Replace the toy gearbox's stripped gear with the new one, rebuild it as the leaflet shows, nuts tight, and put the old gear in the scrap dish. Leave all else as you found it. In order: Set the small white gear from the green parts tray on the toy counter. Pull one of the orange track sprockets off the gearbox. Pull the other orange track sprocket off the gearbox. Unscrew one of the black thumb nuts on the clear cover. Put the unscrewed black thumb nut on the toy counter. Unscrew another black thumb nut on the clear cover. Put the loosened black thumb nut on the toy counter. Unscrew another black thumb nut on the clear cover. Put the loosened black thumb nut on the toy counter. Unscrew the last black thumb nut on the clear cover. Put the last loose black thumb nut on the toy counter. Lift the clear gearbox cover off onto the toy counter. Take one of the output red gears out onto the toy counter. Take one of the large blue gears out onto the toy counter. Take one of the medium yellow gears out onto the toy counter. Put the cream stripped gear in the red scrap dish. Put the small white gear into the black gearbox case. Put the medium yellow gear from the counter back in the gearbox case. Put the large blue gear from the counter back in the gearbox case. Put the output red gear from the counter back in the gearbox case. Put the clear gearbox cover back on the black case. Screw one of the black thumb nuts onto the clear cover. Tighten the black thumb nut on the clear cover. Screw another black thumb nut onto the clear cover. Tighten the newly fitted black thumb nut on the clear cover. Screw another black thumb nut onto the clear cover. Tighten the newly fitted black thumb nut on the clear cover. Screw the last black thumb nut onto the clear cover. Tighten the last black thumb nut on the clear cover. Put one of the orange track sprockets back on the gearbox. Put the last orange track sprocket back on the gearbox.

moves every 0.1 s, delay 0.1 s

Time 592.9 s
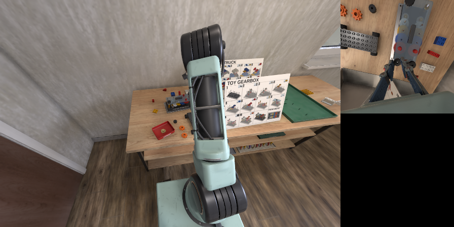C548 R534624405497600500443498582023e514526326 E492548

R500500501500550499500
R500500501500549499500
R500500501500548500500
R500500501500549500500
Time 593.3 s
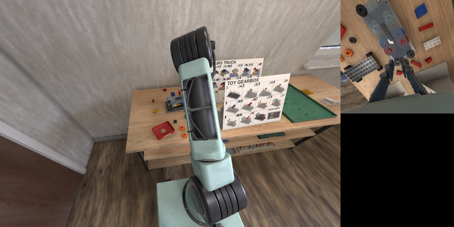C548 R534624406498600502514499599023e509527327 E492548

R500500501500549499500
R500500501500548499500
R500500500500548500500
R500500500500546500500
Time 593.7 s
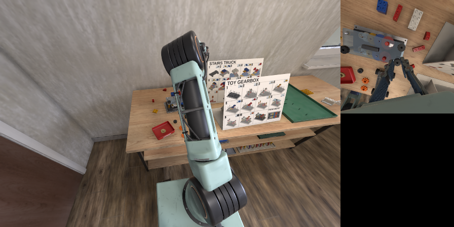C548 R535624407500600502578498563023e504530328 E492548

R499500500500540500500
R499500500500533500500
R499500500500524500500
R499500500500515500500e493505501
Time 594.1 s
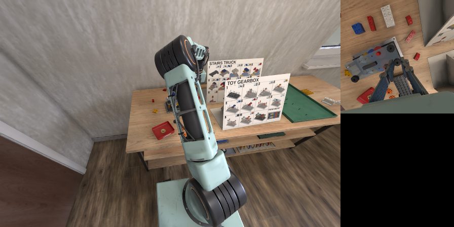C548 R536624407501600502600499506023e500533328 E492548

R499500500500507500500
hold
hold
hold
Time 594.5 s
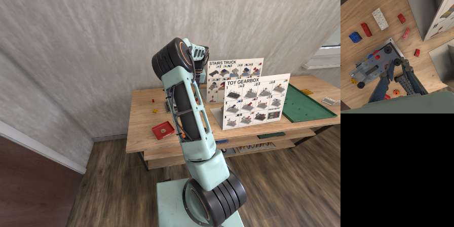C548 R536624407502600502600498491023e498534329 E492548

hold
R499500500500499500515
R499500500500499500510
hold
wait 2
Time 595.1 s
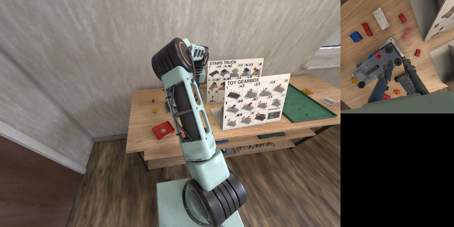C548 R536623407502600502600498492034e498534329 E492548

hold
R500500500500495500500
R500500500500489500500
R500500500500480500500
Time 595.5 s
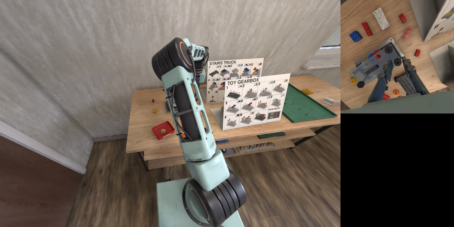C548 R536624407502600502600498495033e499534329 E492548

R500500500500471500500
R500500500500463500500
R500500500500456500500
R500499500500453500500
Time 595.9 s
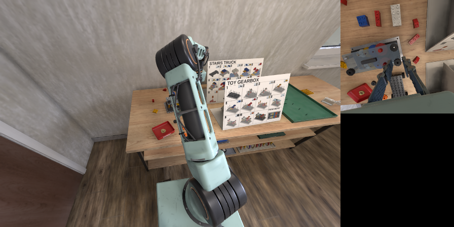C548 R535624407501600502593498537033e502532328 E492548

R500500500500452500500
R500500501500451500500
R500500501500452500500
R500499500500452500500
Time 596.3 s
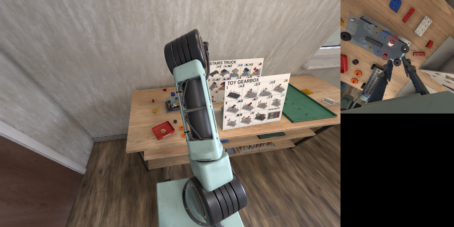C548 R534624407499600502544498590033e507529327 E492548

R500499500500451500500
R500500500500451501500
R500500500500452501500
R500499500500452500500e508497499
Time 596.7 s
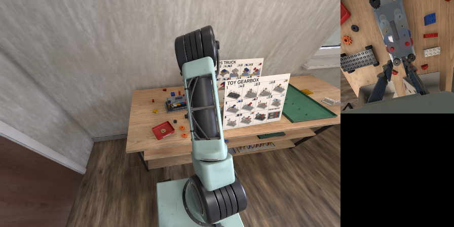C548 R534623406498600501471498596033e513526326 E492548

R500500500500452500500
R500501500500452500500
R501500500500451500500
R500500500500451500500
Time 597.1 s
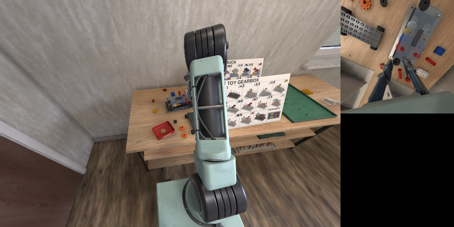C548 R534624405498600499414498551033e517525326 E492548

R500500500500451500500
R500500499500452500500
R500500500500451500500
R500500500500452500500
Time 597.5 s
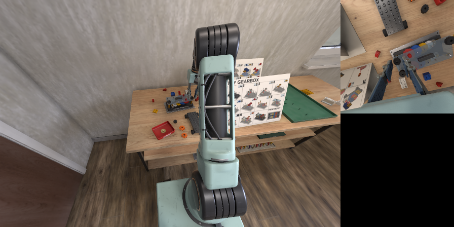C548 R535624405499600498402498479033e523524325 E492548

R500500500500451500500
R500500500500452500500
R500500500500451500500
R500500500500452500500
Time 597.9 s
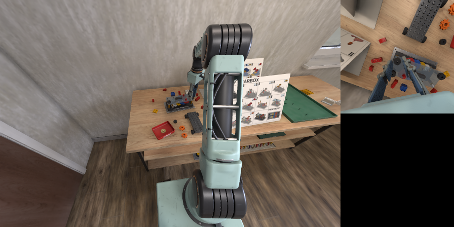C548 R536624405501600498443499418033e528523324 E492548

R500500500500451500500
R500501500499452500500
R500501499499452500500
R500500500500452500500
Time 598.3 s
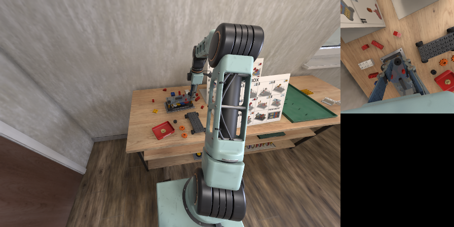C548 R536624405502600498514498401033e533524324 E492548

R500499500500451500500
R500500500500451500500e509501499
R500501501500454501500
R500500500500460501500
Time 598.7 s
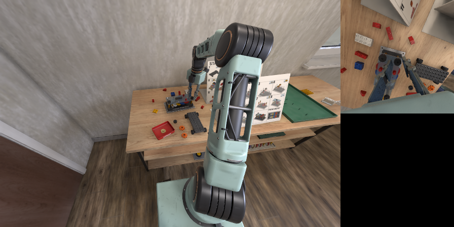C548 R536623406503600500577498437033e538524324 E492548

R500500500500468500500
R500499500500477500500
R500500500500485500500
R500500500500493500500
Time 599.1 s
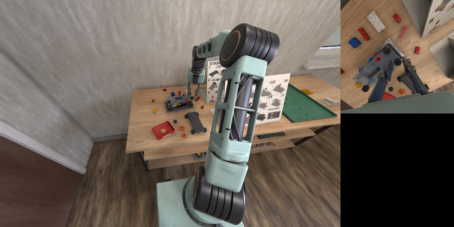C548 R536623407502600501598498482033e542525324 E492548

hold
hold
hold
R500500500500500500477
hold
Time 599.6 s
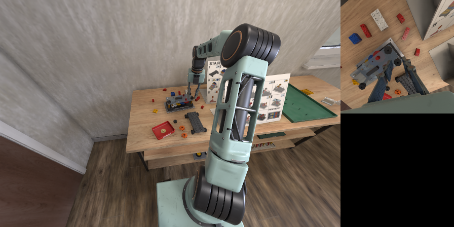C548 R536623407502600501599498488033e542525324 E492548

hold
hold
hold
hold
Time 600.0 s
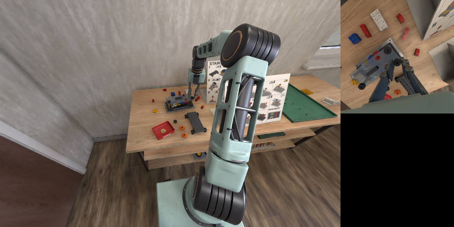C548 R536623407502600501599498489023e542525324 E492548

hold
hold
R499500500500504500500
R499500500500510500500
R499500500500518500500
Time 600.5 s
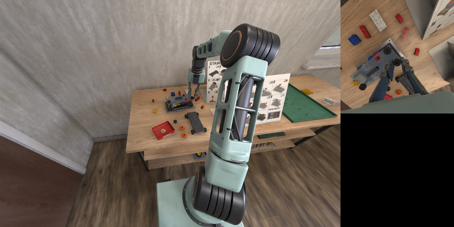C548 R536624407502600501599498484023e542525324 E492548

R499499500500525500500
R499499500500533500500
R499500500500540500500
R499500500500544500500
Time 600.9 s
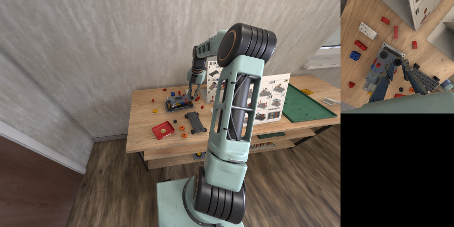C548 R537623406503600500583498445023e539524324 E492548

R499500500500546500500
R498500500501546500500
R498499500500546500500
R498499500500546500500
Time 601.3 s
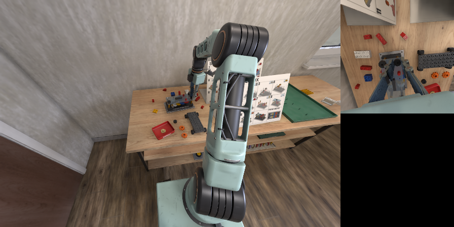C548 R537624405502600499530498405023e535523324 E492548

R498499501500546500500
R498499501500547500500
R497499501500546500500
R497500502501546500500
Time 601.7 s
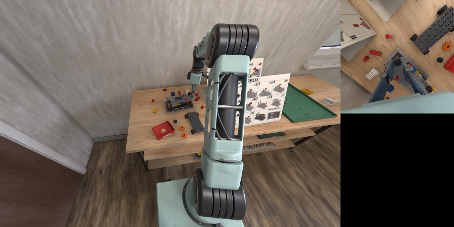C548 R536624404501600497462498408023e530523324 E492548

R497500502501543500500e486501501
R498500502500537500500
R500500501500530501500
R500500500501522501500
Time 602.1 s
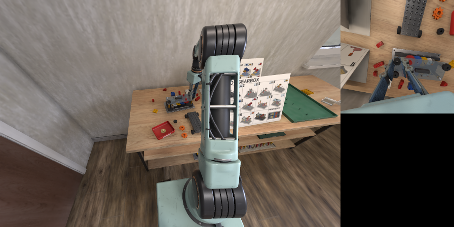C548 R535623405500600497417498444023e525524325 E492548

R500500500500514500500
R500500500500507500500
R500500500500503500500
hold
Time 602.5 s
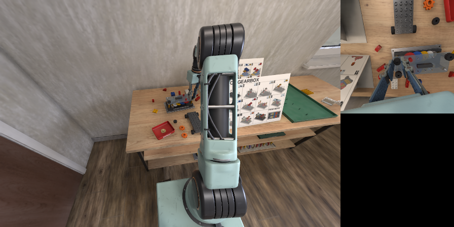C548 R535623405499600498409498459023e524524325 E492548

hold
hold
R500500500500503500500
R500500500500506500500
R500500500500509500500
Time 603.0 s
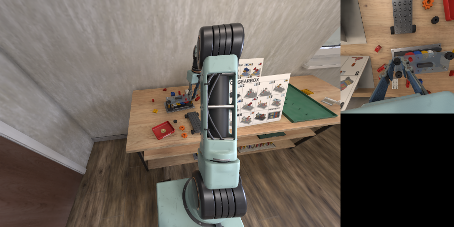C548 R535623405499600498408498462023e524524325 E492548

R500500500500511500500
R500500500500513500500
R500500500500512500500
R499500500500510500500
